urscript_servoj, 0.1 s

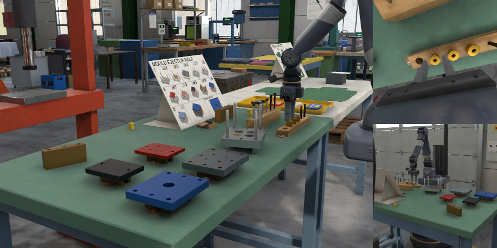R joints -5 26 113 0 40 5, 388 30 909, 0 0 -100, -1 -100 0, 37. Torso joints 513. Base. Camera -66 1542 1252, 50 -83 -23, -86 -51 -1
servoj([-0.0860, 0.4577, 1.9796, 0.0076, 0.7049, 0.0905])
rq_move(169)
set_torso([0.513])
set_base([0.000, 0.000, 0.0000])

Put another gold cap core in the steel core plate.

servoj([-0.0859, 0.4715, 1.9842, 0.0080, 0.6860, 0.0899])
set_base([0.000, 0.000, -0.0001])
